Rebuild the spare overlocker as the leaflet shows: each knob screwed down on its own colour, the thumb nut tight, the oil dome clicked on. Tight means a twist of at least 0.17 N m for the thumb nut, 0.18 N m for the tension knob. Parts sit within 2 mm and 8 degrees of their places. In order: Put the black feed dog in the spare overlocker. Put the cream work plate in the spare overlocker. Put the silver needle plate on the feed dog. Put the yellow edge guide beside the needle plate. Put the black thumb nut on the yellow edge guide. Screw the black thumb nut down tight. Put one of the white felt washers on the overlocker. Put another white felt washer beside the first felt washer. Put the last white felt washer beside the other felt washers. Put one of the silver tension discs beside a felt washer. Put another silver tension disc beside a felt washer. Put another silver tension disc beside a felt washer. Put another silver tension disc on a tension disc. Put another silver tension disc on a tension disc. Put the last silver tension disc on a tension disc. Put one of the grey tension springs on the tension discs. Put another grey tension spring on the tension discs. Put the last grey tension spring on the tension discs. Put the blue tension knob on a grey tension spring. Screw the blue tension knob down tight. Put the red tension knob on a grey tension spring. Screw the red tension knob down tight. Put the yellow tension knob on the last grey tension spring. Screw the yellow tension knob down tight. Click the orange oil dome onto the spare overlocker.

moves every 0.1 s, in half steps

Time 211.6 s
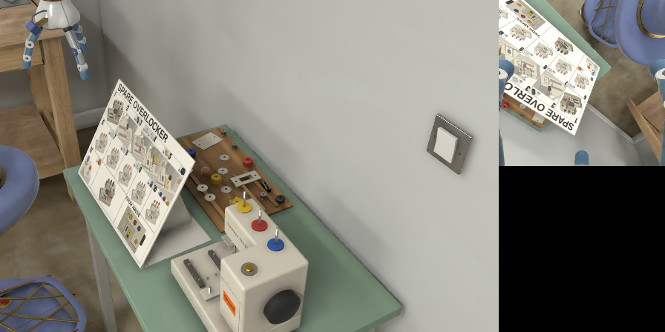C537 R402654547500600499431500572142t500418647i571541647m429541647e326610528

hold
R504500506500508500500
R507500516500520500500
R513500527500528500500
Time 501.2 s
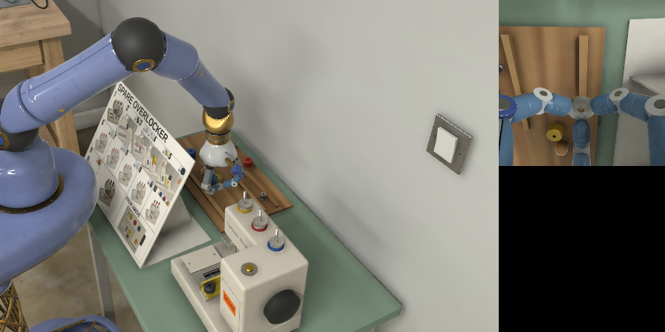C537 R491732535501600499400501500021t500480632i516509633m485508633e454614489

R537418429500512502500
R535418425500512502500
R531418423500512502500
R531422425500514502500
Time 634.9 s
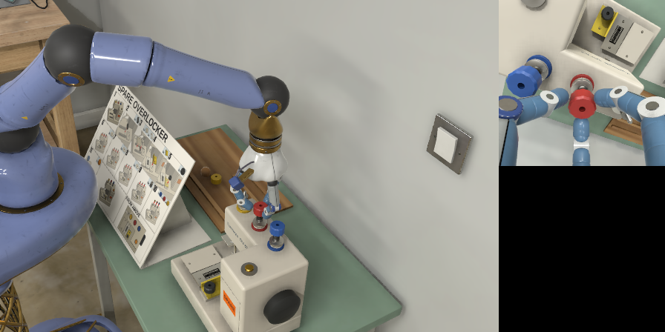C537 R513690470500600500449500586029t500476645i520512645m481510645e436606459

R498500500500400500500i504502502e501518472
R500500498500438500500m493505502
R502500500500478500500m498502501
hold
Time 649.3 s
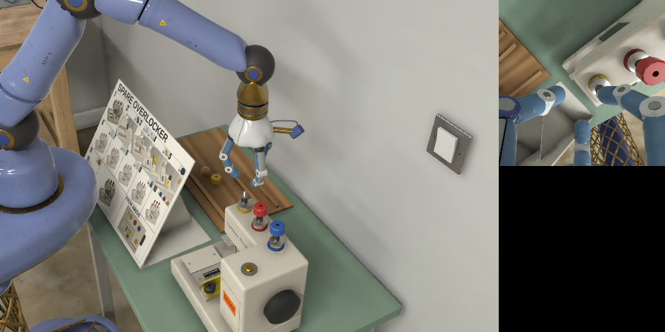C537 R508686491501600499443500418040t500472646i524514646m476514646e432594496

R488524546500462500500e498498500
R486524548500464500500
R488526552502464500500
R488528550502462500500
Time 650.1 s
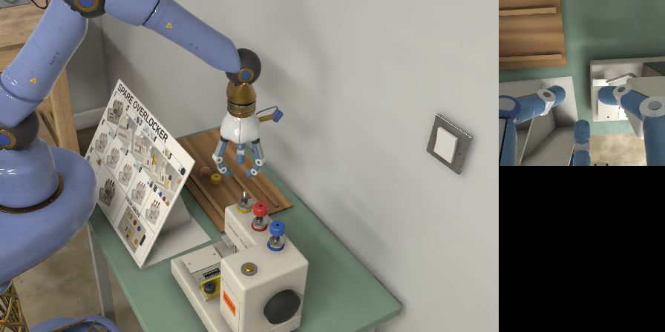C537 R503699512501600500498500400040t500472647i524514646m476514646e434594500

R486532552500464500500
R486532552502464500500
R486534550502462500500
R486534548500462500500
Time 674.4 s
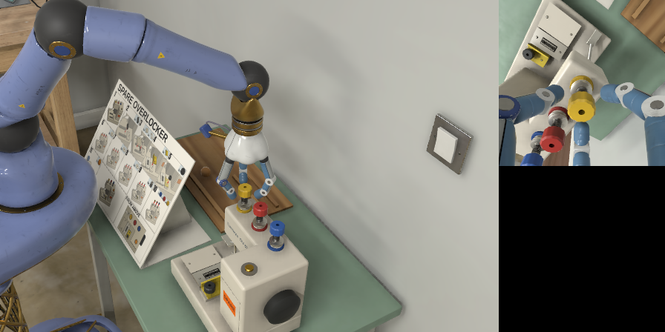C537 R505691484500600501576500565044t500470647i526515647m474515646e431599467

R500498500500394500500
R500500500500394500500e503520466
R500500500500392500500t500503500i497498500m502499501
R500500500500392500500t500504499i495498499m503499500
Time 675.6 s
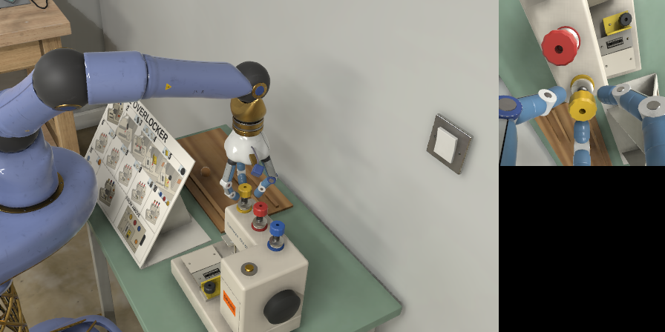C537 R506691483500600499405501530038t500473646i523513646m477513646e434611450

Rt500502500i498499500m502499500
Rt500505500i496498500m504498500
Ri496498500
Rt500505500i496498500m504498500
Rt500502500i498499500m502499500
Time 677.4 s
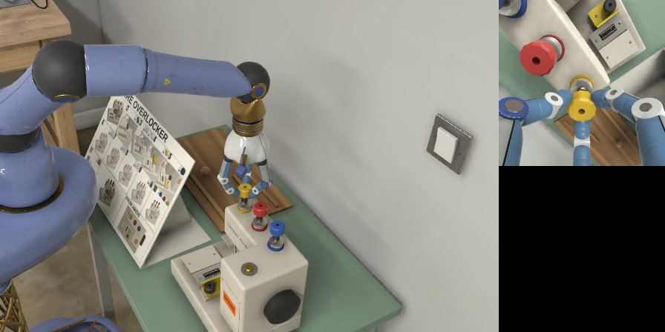C537 R505691483500600499427500568022t500480646i517510645m484509645e433609452

R500498498500608500500t500518490i479487486m520488487
R500496500500608500500t500520489i476485484m523486485
R500496500500608500500t500521489i475484483m524485484e497478530
R498496500500608500500t500522488i474484481m525484482
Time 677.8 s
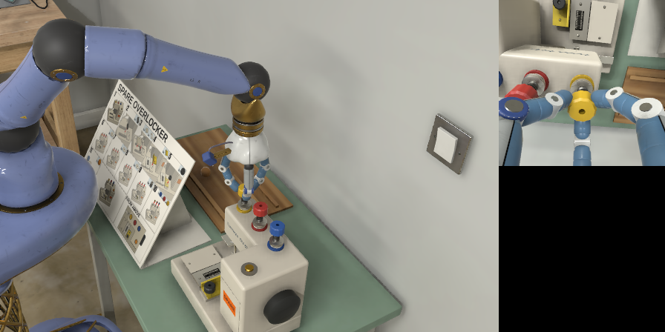C537 R505691484500600500500500600022t500480645i517509645m485509645e432603459

R498496500500608500500
R498498500500608502500i474484482
R498498498500608500500m524485483e499486526
R498498500500608500500
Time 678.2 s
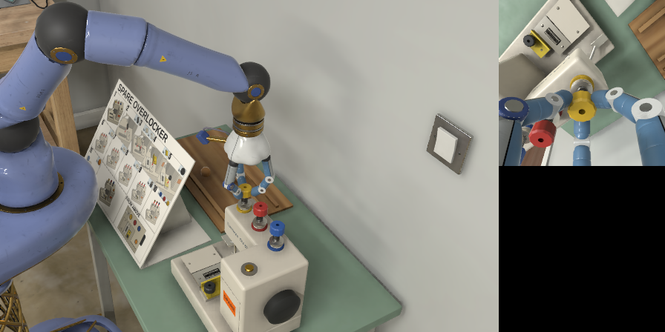C537 R506691484499600500574500567022t500481645i516510645m484509645e432599466

R498496500500606500500
R498496500500606500500
R498496500500606500500
R498496500500608500500e497492522
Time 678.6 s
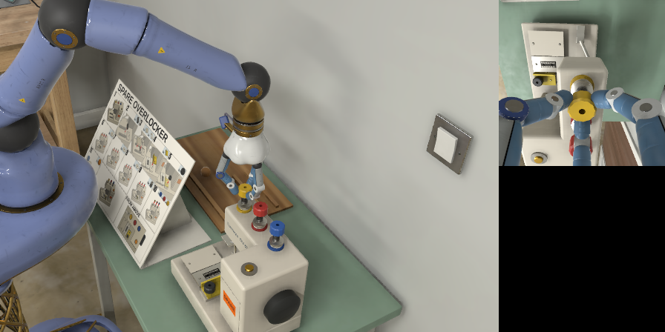C537 R506691484500600501600500492022t500481645i516510645m484509645e432597473

R498496500500606500500i475482482
R498496500500606500500
R498496502500608500500
R498496502500608500500
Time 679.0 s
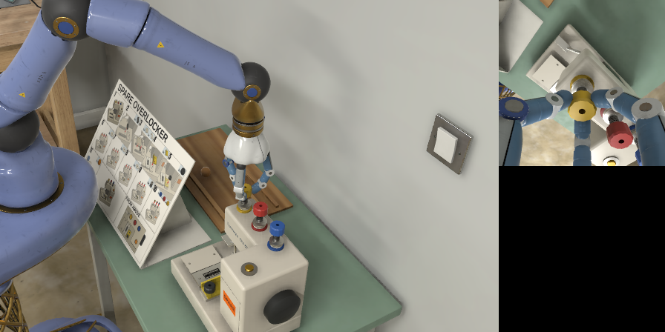C537 R506691484500600501562501422022t500481645i517509645m485509645e432595478

R500498500500608500500e499496520
R500498500500608500500
R500498500500608500500
R498496502500608500500
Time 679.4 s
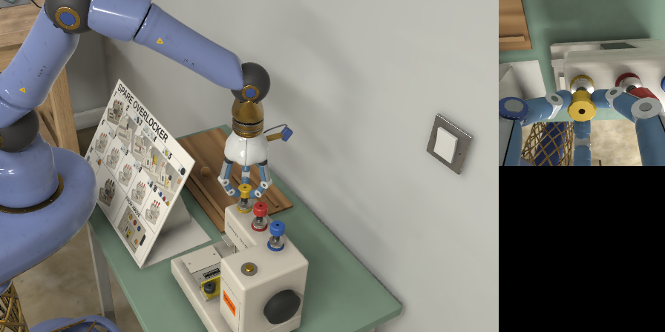C537 R506691483501600501484501401022t500481645i517509645m485509645e432594483

R498496500498606500500e497496518
R500496500498606500500
R500496500500608500500
R500496500500608500500
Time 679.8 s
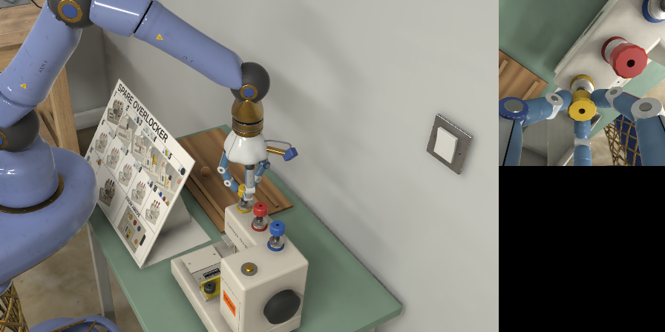C537 R506691483501600500417500444022t500480645i517509645m485509645e432594488

R500496498500600500500
R498496498500560500500
R498496498498522500500
hold
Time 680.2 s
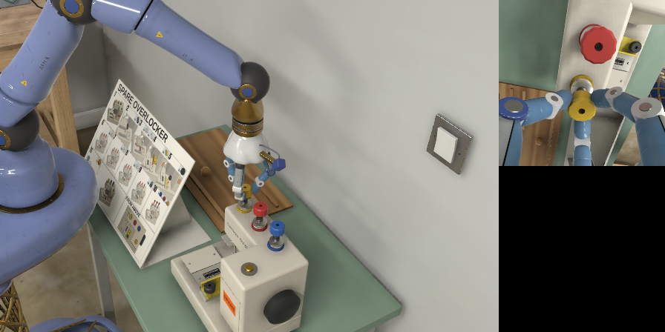C537 R506691483501600499402500479022t500480645i517509645m485509645e432594491

hold
Rt500517491i480487487m518487488
R500496498500492500500t500506498i493495497m506495497
R500496498500454500500t500499500i501500500m500501500e499500484
R500498498500414500500t500499500i501500500m500501500
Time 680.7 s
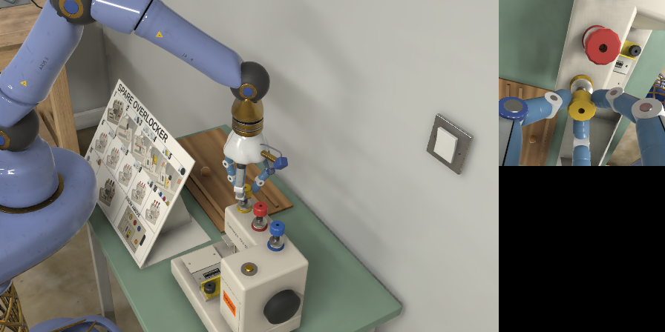C537 R506691483501600499406500465024t500479646i517510646m483509645e432594489

R500498498500396500500t500499500i502500500m500502500
R500500500500390500500t500498499i502500499m500502499
R500500500500392500500t500494500i506503500m496504500
R500498500500394500500t500492500i506504500m493504500e499502474
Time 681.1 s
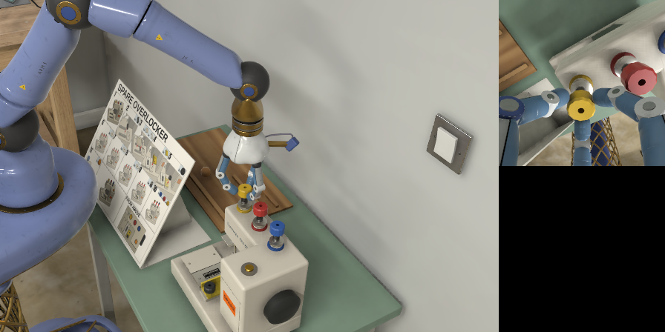C537 R506691483501600500461500408030t500476646i520511645m482512645e432594486

R500498500500392500500t500495501i505504501m493503501
R500500500502392500500i503502501
R500500500502394502500i502501501
R500500500500392500500
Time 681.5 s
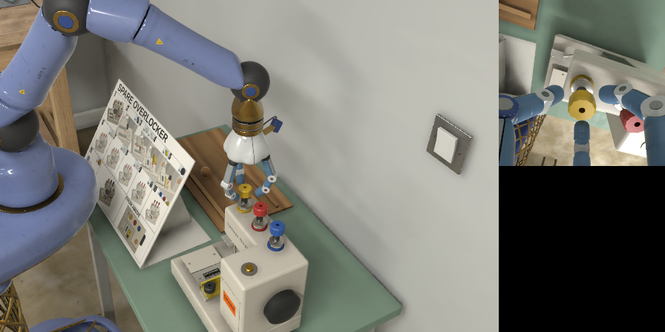C537 R506691484501600501541501409042t500470646i525514646m475514646e432595480

R500498500500392500500e499506472
R500498500500392500500
R500500500500392500500
R498500502500394500500
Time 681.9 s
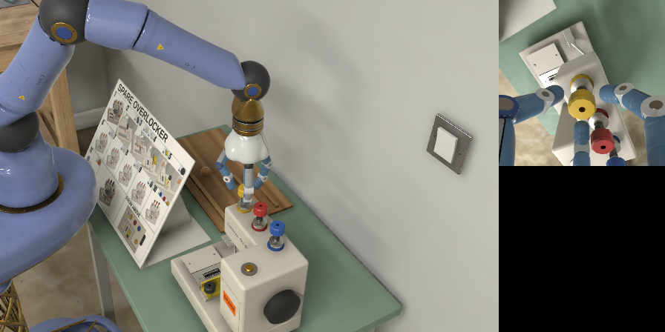C537 R506690484500600501595500468043t500470646i526514647m475514646e431596475

R498498500500394500500e499510472
R498500498500392500500
R500500498500392500500
R500500502500394500500e503514470
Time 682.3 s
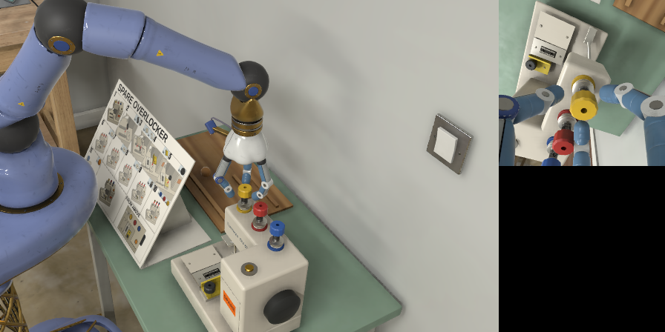C537 R505690484500600501588500548043t500470646i526514647m475514646e431598469

R500500502500394500500
R500500500500392500500
R500500502500394500500
R500500500500394500500t500503500i498499500m501499501e505520466
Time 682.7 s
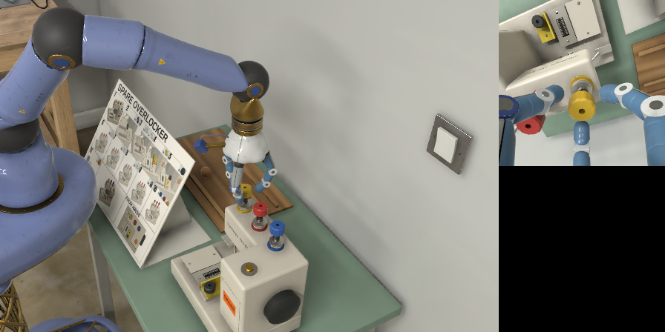C537 R505690484499600500525500597043t500470646i526514647m475514646e431601463

R500502500500394500500t500503499i495498498m503498499
R500502500500392500500t500510497i486493495m512493496
R500500502500392500500t500502499i497498499m503499499e505526468
R500498500500392500500t500506498i493496497m508496497
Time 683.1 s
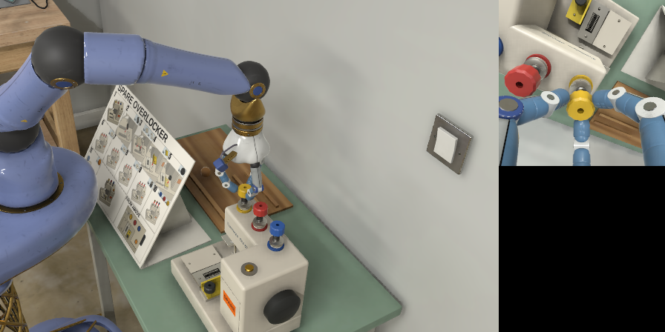C537 R505690484499600500446500584027t500477645i517510644m481510644e433606455

R502500498500392500500t500495502i507504503m495504503
R502500500500400498500t500496502m495503502e505526472
R500500500500440498500t500495502i507503503m494504503
R498500500500480500500i503501501m498501501
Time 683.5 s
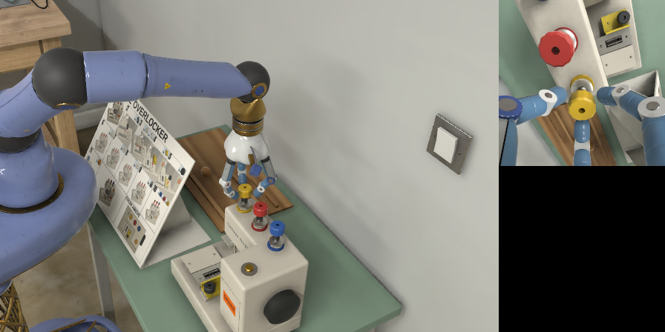C537 R506690483500600499405501532037t500473646i523514647m477513647e433611450

hold
Rt500503500i497498500m503498500
Rt500505500i495497500m505497500
Rt500505500i495497500m505497500
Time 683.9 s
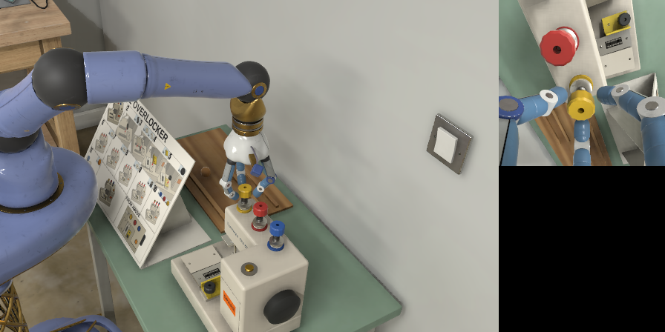C537 R505690483500600499405500531034t500475647i522513647m478513647e433611450

Rt500505500i495497500m505497500
Rt500504499i494497498m506496498
Rt500511495i486492492m515491492
Rt500513494i484491491m517490490
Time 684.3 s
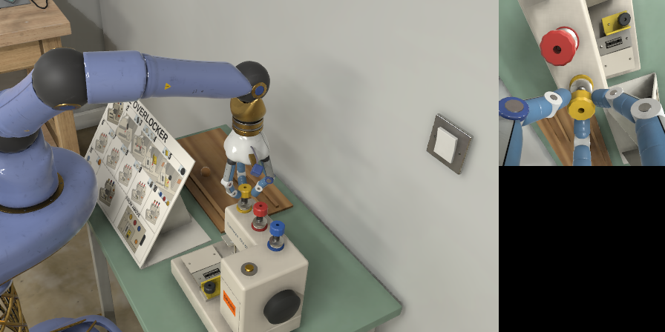C537 R505691483500600499405500531024t500479646i517510646m483510647e433611450

R500498500i486492492m515491491
Rt500511495i487492493
Rt500510495i489493494m512492493
Rm513492493
Ri488493494
Rt500511495i487492493m514491492
R500496500t500512495m515490492
Ri486492493
hold
Ri487492493
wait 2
R500496500500546500500t500511495i488492493m514491492
R500496500500590500500m513491492e495478524
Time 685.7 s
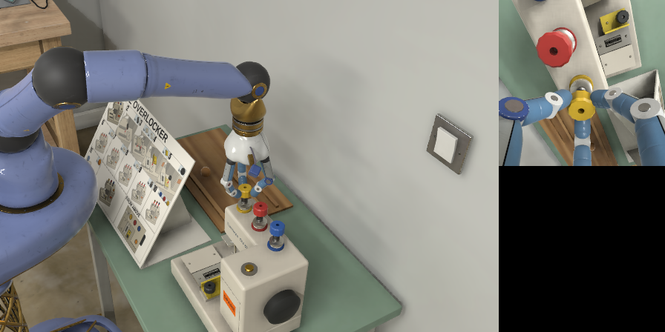C537 R505691483500600499410500544023t500480646i516509646m484510646e433610451

R500496500500606500500i487493493m514490492
R500496500500608500500t500513494i484492491m515488490
R500496500500608500500t500515493i482491490m518487489e497474530
R500496500500608500500i481490489m518486488
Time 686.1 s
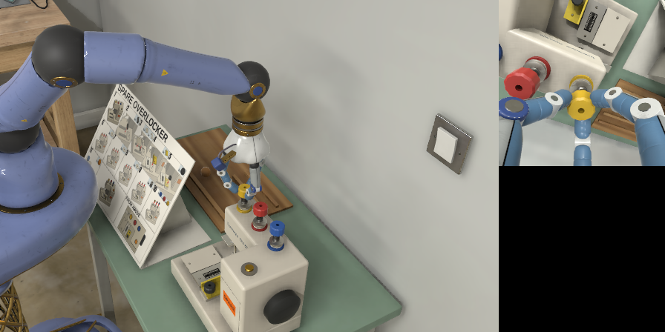C537 R505691484499600500470500596022t500480646i516509646m484510646e432605458

R500496500500608500500
R500496502500608500500
R500496500500608500500e497484528
R500494498500606500500i482491490
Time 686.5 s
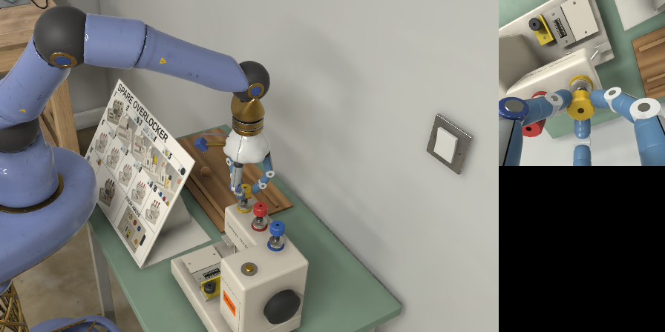C537 R505691484499600500550500587022t500480646i516509646m484510646e432600465

R498494498500608500500
R498496500500608500500
R498496500500606500500e499490524
R498496500500608500500i483491490m517486489
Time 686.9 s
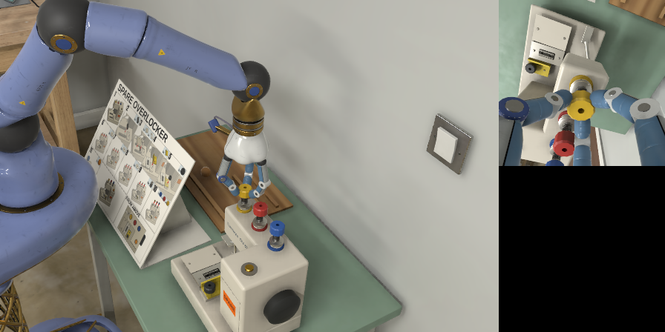C537 R506691484500600501597500522022t500480646i516509646m484510646e432597471

R498496500500608500500
R498496500500606500500
R498496500500608500500
R498496500500606500500e499494520
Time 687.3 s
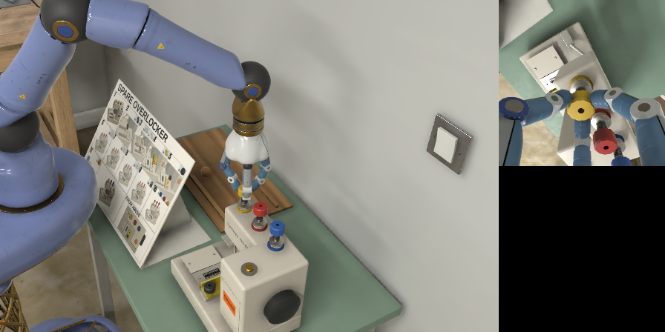C537 R507691484500600501583500444022t500480646i516509646m484510646e432595477

R498496500500606500500
R496496502500606500500
R496496502500608500500
R496496502500608500500
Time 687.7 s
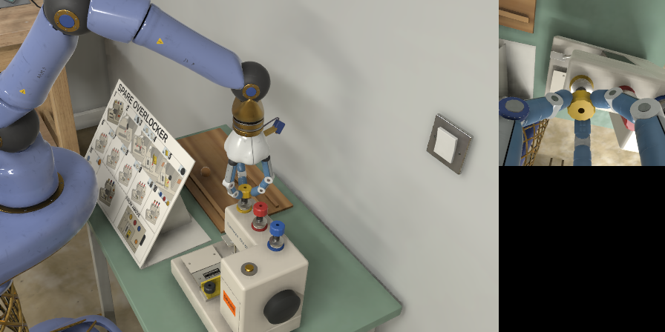C537 R507691483501600501515500401022t500480646i516509646m484510646e432594482

R498496502500608500500e499498518
R498496502500608500500
R498496502500606500500
R498496502500606500500
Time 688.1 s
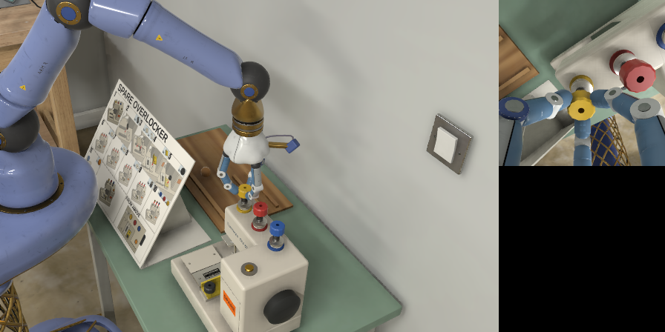C537 R506691483501600500438501422022t500480646i516509646m484510646e432594487

R498496502500608500500i483492490m516485489
R500496502500600500500e502498512
R500496502500562500500
hold
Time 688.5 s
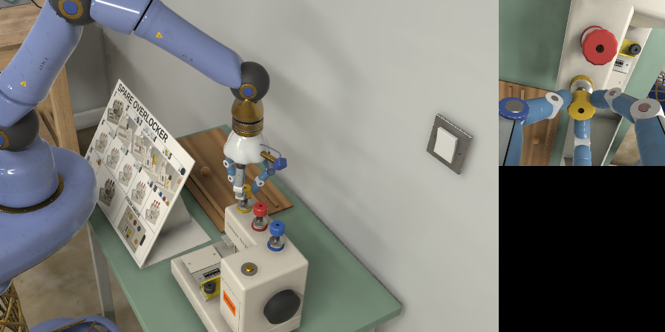C537 R506691483501600499402501478022t500480646i516509646m484510646e432594490

R500496502500502500500
hold
Rt500511495i487493493m513489492
Rt500504499i495498498m505496498
R500496502500492500500t500499500i501500500m499500500
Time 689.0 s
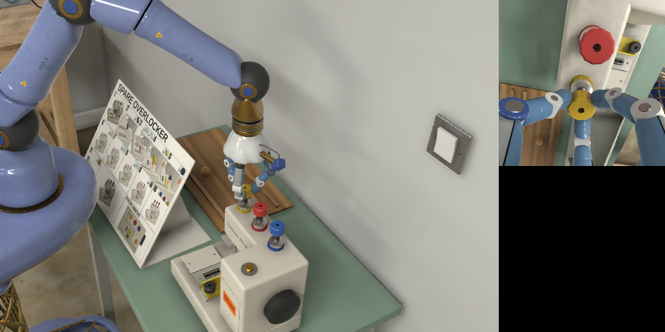C537 R506691483501600499402501479024t500479646i517510646m483510647e432594490

R500496500500454500500t500499500i501501500m499500500
R500496500500414500500t500498499i501501499m498501499
R500498500500396500500t500498499i501500499
R502500500500392500500t500495500i505502500m494504500
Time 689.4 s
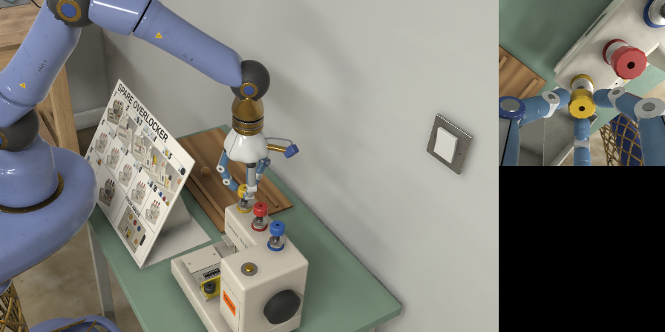C537 R506690483501600500434501425029t500477646i519511646m481511646e432594487

R500502500500392500500t500494501i508504501m493504501e499504476
R500502500500394500500t500495501
R498500498500392500500
R498500500500392500500t500498500
